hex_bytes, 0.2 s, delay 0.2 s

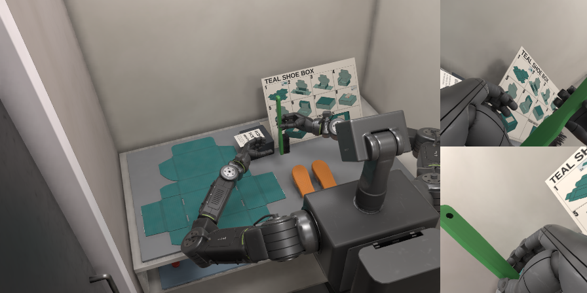R 136 938 1145, -96 -1 -29, -29 4 95, 14, tips 14 27 104, 17 53 105, 4 53 105, -11 52 102, -23 50 92. L 80 1018 1122, 97 0 26, 26 0 -97, 54, tips 13 -6 104, 18 -72 105, 3 -72 105, -11 -73 102, -23 -74 91. Base. Camera 1203, -6 67 74, 100 9 0

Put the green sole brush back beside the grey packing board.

7AD81672D7FA6C37DDFE280080080080080080080080080080080080080080080080080080080080080056C800800800800800800800800800800800800800800800800800800
